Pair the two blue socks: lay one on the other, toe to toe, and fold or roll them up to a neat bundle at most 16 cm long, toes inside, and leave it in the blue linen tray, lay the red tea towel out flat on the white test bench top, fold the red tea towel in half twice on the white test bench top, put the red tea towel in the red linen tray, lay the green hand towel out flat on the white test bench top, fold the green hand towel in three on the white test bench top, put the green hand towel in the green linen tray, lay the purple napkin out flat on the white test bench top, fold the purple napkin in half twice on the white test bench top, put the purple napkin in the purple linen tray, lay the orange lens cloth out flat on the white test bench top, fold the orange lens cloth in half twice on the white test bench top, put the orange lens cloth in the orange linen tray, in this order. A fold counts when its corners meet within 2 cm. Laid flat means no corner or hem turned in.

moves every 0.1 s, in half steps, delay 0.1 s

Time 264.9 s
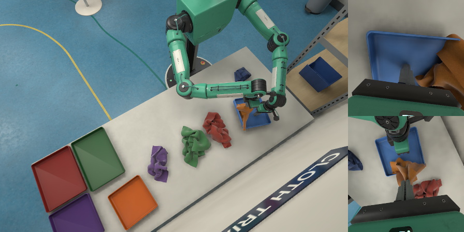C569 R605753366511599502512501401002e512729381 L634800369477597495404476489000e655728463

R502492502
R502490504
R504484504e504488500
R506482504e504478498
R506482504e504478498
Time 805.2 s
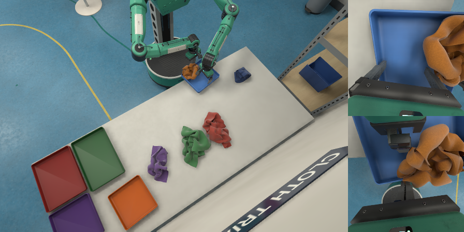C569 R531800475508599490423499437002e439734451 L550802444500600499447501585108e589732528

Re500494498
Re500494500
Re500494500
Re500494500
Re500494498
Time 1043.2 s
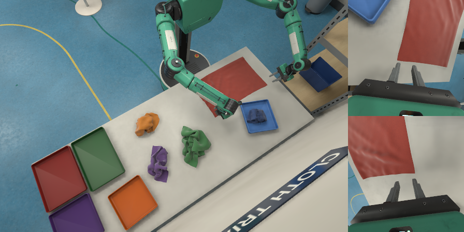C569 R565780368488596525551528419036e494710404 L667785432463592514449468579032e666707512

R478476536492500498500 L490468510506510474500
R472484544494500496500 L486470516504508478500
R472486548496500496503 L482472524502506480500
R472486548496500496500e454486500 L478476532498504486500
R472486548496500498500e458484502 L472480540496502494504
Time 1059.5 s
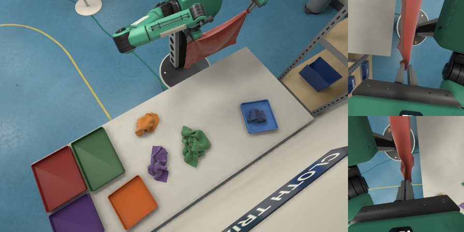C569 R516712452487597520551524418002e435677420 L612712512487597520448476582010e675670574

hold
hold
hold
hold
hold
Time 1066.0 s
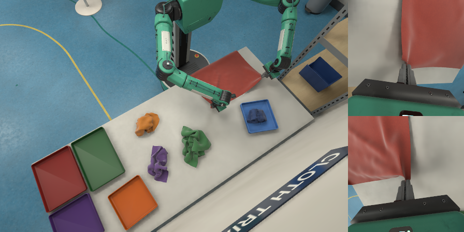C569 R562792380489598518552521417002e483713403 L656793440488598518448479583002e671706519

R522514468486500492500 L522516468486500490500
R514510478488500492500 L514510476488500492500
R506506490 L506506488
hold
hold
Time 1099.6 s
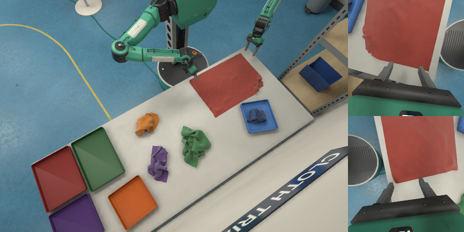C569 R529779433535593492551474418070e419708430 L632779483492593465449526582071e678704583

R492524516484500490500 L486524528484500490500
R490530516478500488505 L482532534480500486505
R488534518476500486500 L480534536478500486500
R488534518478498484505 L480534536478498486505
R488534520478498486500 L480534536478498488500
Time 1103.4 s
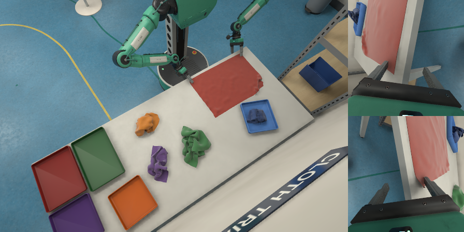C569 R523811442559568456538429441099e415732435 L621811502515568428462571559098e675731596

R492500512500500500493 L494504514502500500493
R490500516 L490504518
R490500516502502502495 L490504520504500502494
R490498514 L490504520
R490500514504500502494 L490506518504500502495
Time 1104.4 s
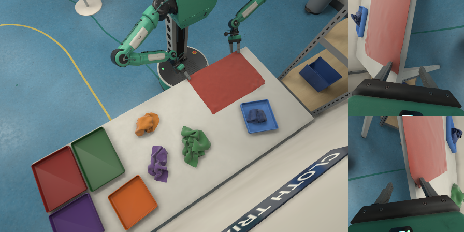C569 R519809448559567455537428441070e411732438 L617809509515566427463573558071e674732601

R492502514 L490506518
R494502510 L492506512
L496506508
hold
hold
hold
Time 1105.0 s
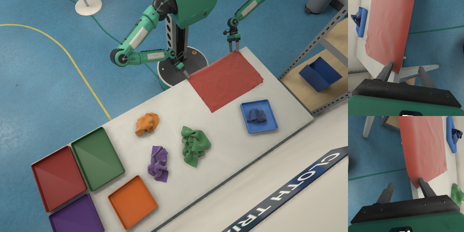C569 R518809450558568455538429441070e411732438 L616809511515567427463572559071e674732602

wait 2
R498500502502500500493 L498504506504500502492
R498498504502500500486 L496500506504500502485
R498496504 L496500508
R496500504502500502488 L498504508504498502489e504496494
R500498500 L498500504
R504494496502500502490 L502494496502500502489
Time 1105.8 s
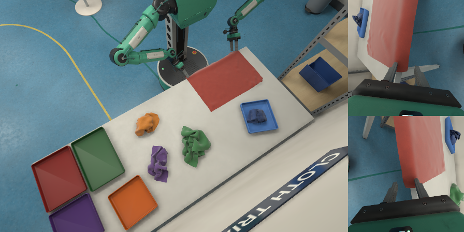C569 R518808451559568455537428441045e410732439 L616808512515567428463572559046e674731602

R504490494 L504492494
R504490494500500500490 L504490494502500500490
R504490496 L502490496
R502490496500500500489 L502490496500500500489
R502490494 L502490496
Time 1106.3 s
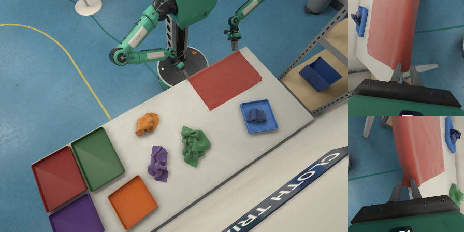C569 R519805449558568456538429441015e410731438 L617806510515568429462571560015e674730602

R502490496500500500493 L502490494500500500493
R504490496 L502490494
R504490496500500500495 L502490496500500500495
R502492498 L502492498
L502496500
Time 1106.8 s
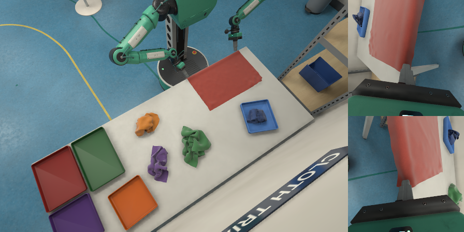C569 R520803448558568456538429440000e409729438 L617803509515568429462571560000e674728602

R498496500
L500498500
hold
R500498500
hold
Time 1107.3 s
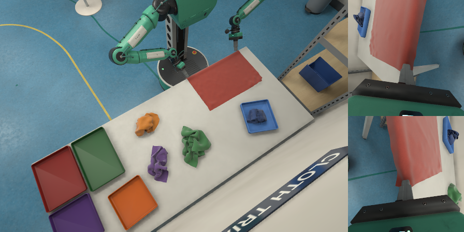C569 R520803448558568456538429440000e409729439 L618803508515568429462571560000e675728602

R500498502
hold
hold
hold
hold
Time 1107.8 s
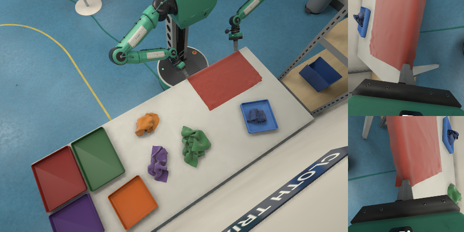C569 R520802448558568456538429440000e409729438 L618803508515568429462571560000e675728602

hold
R498498502496498494500 L500498504494502498500
R496496504492496490514 L500496504486506496514
R494494506486492486506 L500496506480508494506
R494494506480490482503 L498496508474508492500
R494496506480490478500 L498496510472510492500
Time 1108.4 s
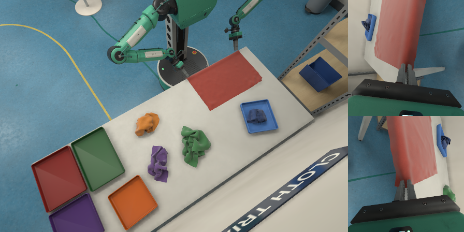C569 R519802448565560453534422448002e406730441 L618803509514560421467578553002e673729606

R492496504480490478505 L498496508472510490506
R490496506480490478500e488504514 L498496510472510490500
R488500508480490480513 L496498514474510492513
R482504514482490482500 L496504524476510492500
R472510520484490486515 L494508532478510492514
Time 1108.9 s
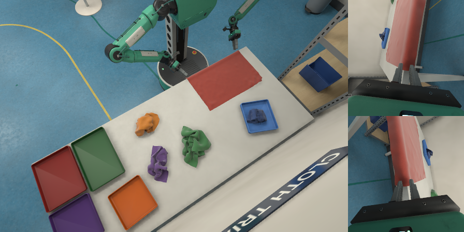C569 R517801450579537451522409466019e402731446 L617802512510537408478591534019e671731613

R468514522484492488500 L494512536482510492500
R474516518486492488522 L496514532484508492523
R496516504 L498516508490504496500
R520516488 L502516478
R534510478 L504510460
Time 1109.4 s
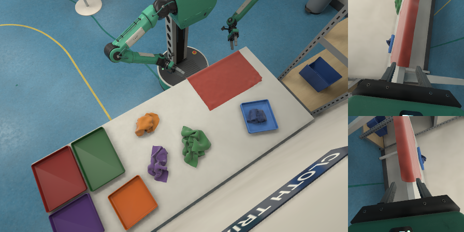C569 R513806452585525453515404477056e401734447 L617807516506524403485596523056e670735614

R538502478 L502504458
R530498482 L502498464
R522498488 L502498476
R510498494 L500498488
hold
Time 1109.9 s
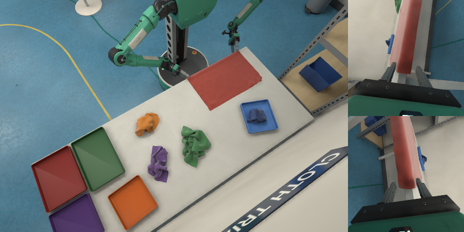C569 R521807448585525453515404477056e406738444 L617807508506524403485596523056e671738608

hold
hold
R506502488500500498504 L508500490500500500504
R512506476e514500488 L516502478
R516504474 L518500474
R514500478500500500488 L514498478500500500488
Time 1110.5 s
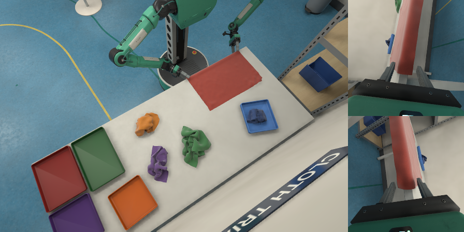C569 R522807445585524453514404477060e407738443 L619807506506524403485596523060e671738607

R506494490 L504494492
R498490504500500500481 L496490504500500500483
R490490518 L490490518
R484492524500500500494 L484490524500500500494
R484492524 L484492526
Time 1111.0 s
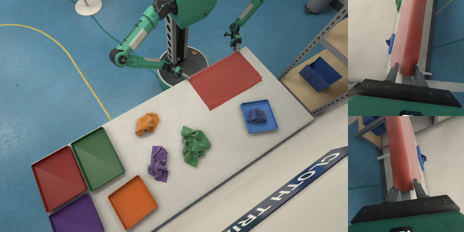C569 R523806444585524453514404476041e407737442 L620806504506524403485596523042e671737607

R486492522498500500490 L486492522500500500489
R490490518 L490490518
R490488516500500500490 L492488514498500500491
R494488510 L494488510
R498488504 L496488504
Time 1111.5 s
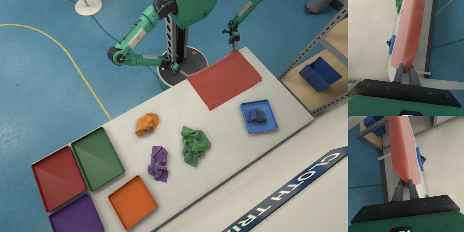C569 R520804449585524453515404477015e405736444 L617804509506524403485596523016e671736611

hold
hold
R498498502
hold
hold
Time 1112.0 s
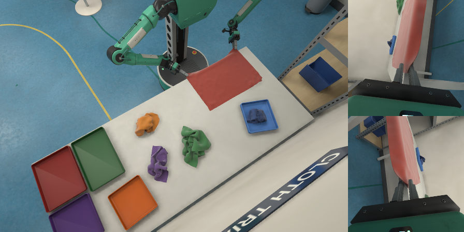C569 R519803449585524453515404477015e404735445 L616802510506524403485596523016e671735612

hold
R502498498500500500494 L502498500500500500494
R502496496500500500492 L502496498500500500491
R502494498 L502494496
R500494500500500500495 L500494498500500498495e504494494
R500496500 L500494500
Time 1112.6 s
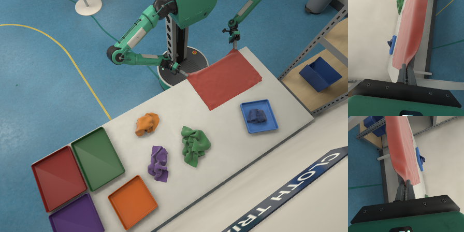C569 R520802448585524453515404477002e404735445 L617802509506524403485596523002e671734611

R500496500 L500496500500500500500
R500496502 L500496502
R500494502
L498494502
R498496500
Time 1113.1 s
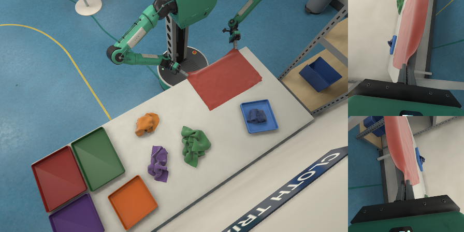C569 R520801448585524453515404477002e404734445 L617801509506524403485596523002e671734611

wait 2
R500498502
hold
R500498500 L500498500
R504494494504500504500 L504494494506500502500
R508488486512502508500 L508488488512500506500
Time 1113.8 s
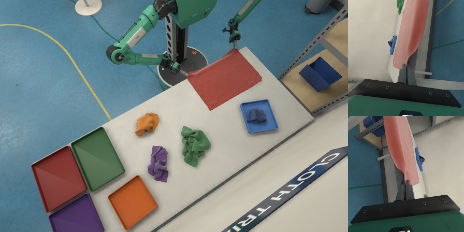C569 R520801448585525453515404476002e403734445 L617801509506525403485596524002e671734611

R514482480520502514500 L514482480520498512500
R516478474524502518500 L518478474526496516500
R518476472526502520500 L518474470530498516500
R518474474528502520500 L516476472530498516500
R516472476528502518500 L514474474530498518500
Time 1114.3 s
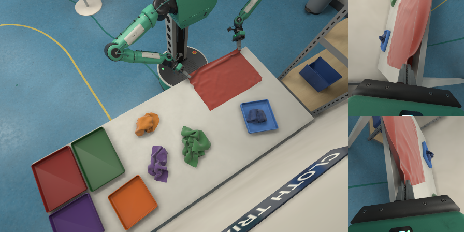C569 R524796441579546459528414458002e402727445 L621796502503545411474586543002e672727613

R514470478528502518500 L514472478530498518500
R512468480528502518500e514458480 L512468482528498518500
R510466482530502518500 L510466484528498518500e510462480
R510464484530500520500 L508464484530500518500e512456472
R510464486530500520500 L508464484530500518500
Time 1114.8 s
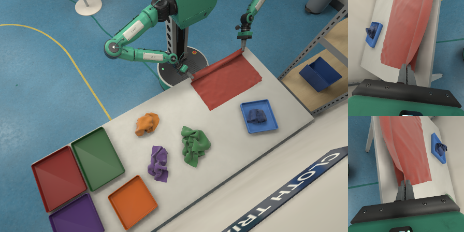C569 R528787435569567472540433437002e404717441 L625787496495567426460567563002e674718610

R510464486530500518500e522466482 L508466484530500518500e508478480
R510464486530502518500e520476484 L510464486528500520500
R508462486528500518500 L508462488528500520500
R510460488528500518500 L508458486528500518500e508436456
R508454488528500518500 L506454488528500518500
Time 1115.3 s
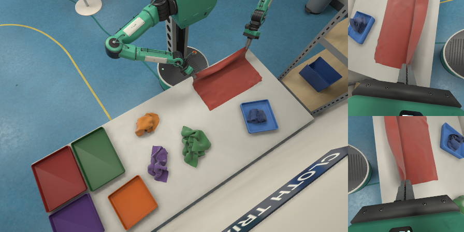C569 R531777430555583494549462422002e411706435 L628777491481583447451539578002e676706601

R506448490526500516500 L506444490528500516500
R504438496522500512500 L502440498522500514500
R502432500518500510500e520468492 L500432500516500512500
R500426502516500510500 L500426502514500510500
R500424502514500510500 L500424502516500508500
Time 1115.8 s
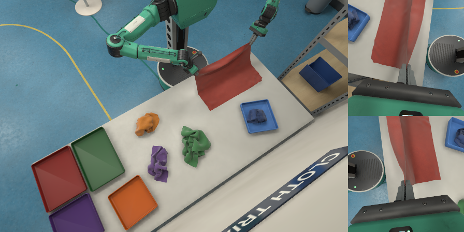C569 R533762428546588509553482417002e415700433 L629762489471588462448519583002e676699597

R498424500514500508500 L498422500516500508500e496468482
R498422502514500508500e516470496 L498420500514500510500e496466482
R498422504514500510500e520464496 L498420502514500510500e496470482
R500420504514500510500e522466494 L496422504514500508500e496470480
R496424510514500508500e516476496 L494426510514500508500e496474484
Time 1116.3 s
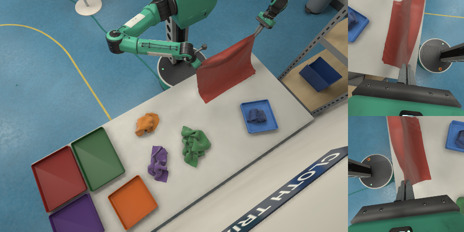C569 R532742429538590521553497416002e419692432 L629741490464590474447503585002e675691594

R490424518514500508500e510474500 L490426516512500508500e496474490
R484428526512500508500e504476504 L484428524512500508500e494478498
R480430532510500506500e500480506 L480430532510500506500e494480502
R478430536508500506500e498480508 L478430534510500506500e494480506
R478432538510500506500e498480508 L476432536510500506500e494480506
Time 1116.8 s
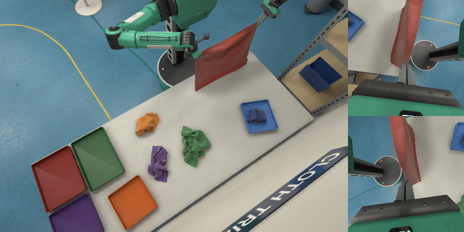C569 R529722434533590530553509416002e420686433 L625722495459590483447491584002e673685593

R476436538510500506500e498482508 L476436536510500506500e494484506
R474442540510500506500e496484510 L476442540510500506500e494486508
R468464550510500506500e488494512 L468462550510502508500e496496518
R464484558510498506500e480504512 L462482560510502508500e498506526
R468494552510498506500 L468494554508500506500e498508524
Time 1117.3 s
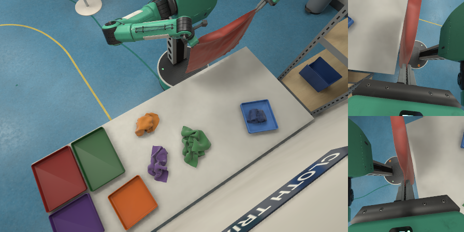C569 R521709447527588539552520417002e416682437 L617708508453588492448480583002e672682598

R476496540508500504500 L476498540506500504500
R486498522 L488500522
hold
L498500502502500500500
hold
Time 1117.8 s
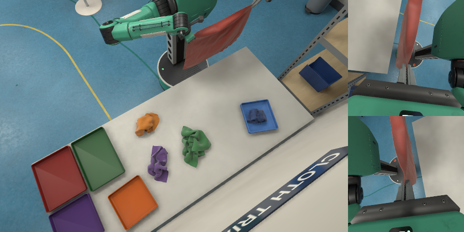C569 R518708452526587542552524418002e414683438 L614708513451587495448476582002e672683601

hold
hold
hold
hold
hold
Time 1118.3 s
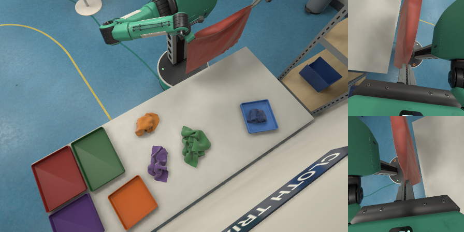C569 R518708452526587542552524418002e414683438 L614708513451587495448476582002e672683601

hold
hold
hold
hold
hold
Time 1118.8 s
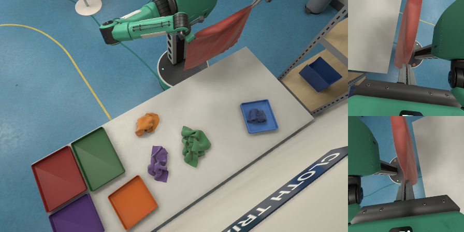C569 R518708452526587542552524418002e414683438 L614708513451587495448476582002e672683601

hold
hold
hold
hold
hold
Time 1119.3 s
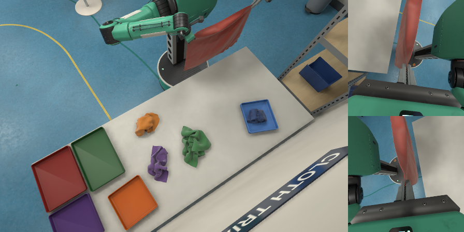C569 R518708452526587542552524418002e414683438 L614708513451587495448476582002e672683601

hold
hold
hold
hold
hold
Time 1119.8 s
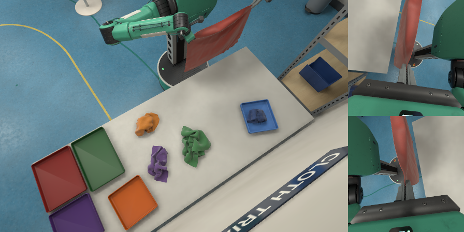C569 R518708452526587542552524418002e414683438 L614708513451587495448476582002e672683601

hold
hold
hold
hold
hold
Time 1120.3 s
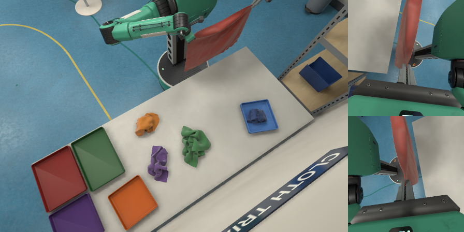C569 R518708452526587542552524418002e414683438 L614708513451587495448476582002e672683601

hold
hold
hold
R498512502502500502500 L498512502
R498528502 L498528502502500502500
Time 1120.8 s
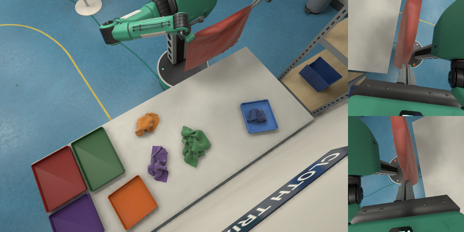C569 R518709452525587542552524418002e414684438 L614709513452587495448476582002e672683601

R498546500502500502500 L500544502
R498558500504500502500 L500556500504500502500
R496564500504500502500e496520496 L500562500504500502500
R496566500504500502500e496518498 L500564500504500504500
R496564500504500502500e498518496 L498564502504500504500e504516498
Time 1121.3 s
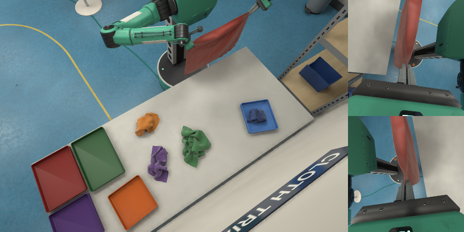C569 R517725452524586545551528419002e412689437 L614724513449586498449472581002e673689601

R496562502504500504500 L498562502504500502500
R498548502 L498548502
R498536500 L500536502502500500500
R498518500 L500518502
hold
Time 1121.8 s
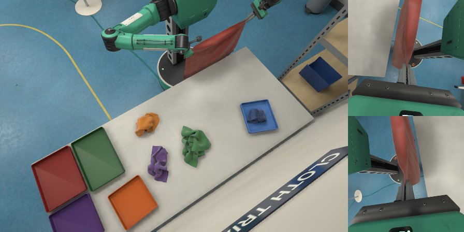C569 R517737452522586546551530419002e412693437 L614737513448586500449470581002e674692600

hold
hold
hold
hold
hold
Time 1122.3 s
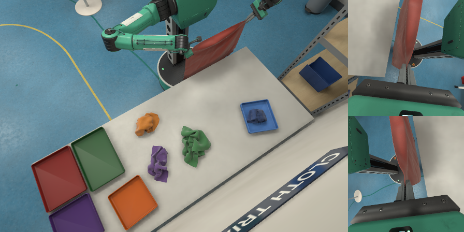C569 R517737452522586546551530419002e412693437 L614737513448586500449470581002e674692600

B507500501
B519500502
B530500503
R504504494502500502500 L504504494502500502500 B532500503
B525500502
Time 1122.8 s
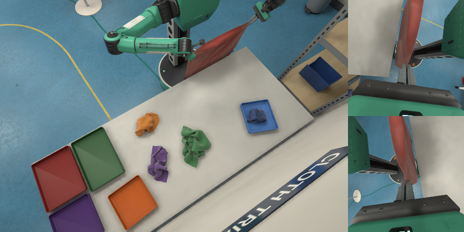C569 R524737442522586547551531420002e419693427 L620737504448585500449469580002e679692592

hold
hold
hold
hold
hold
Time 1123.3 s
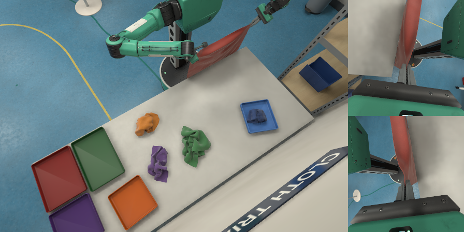C569 R524736442522586546551530420002e420693425 L621736504448586499449470580002e681692591

L504502494
hold
hold
hold
hold
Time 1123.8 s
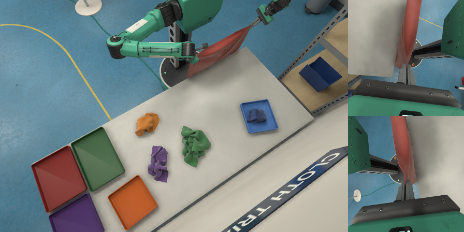C569 R525737441522586547551531420002e420693424 L622737502448585499449469580002e681692591

hold
hold
hold
hold
hold
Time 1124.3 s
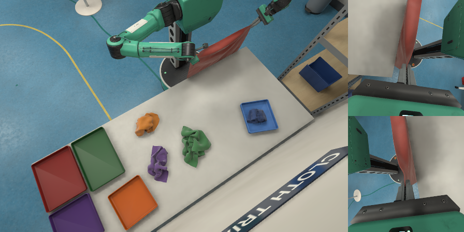C569 R525737441522586547551531420002e421693424 L622737502448585499449469580002e681692591

hold
hold
hold
hold
R504506494 L504506494
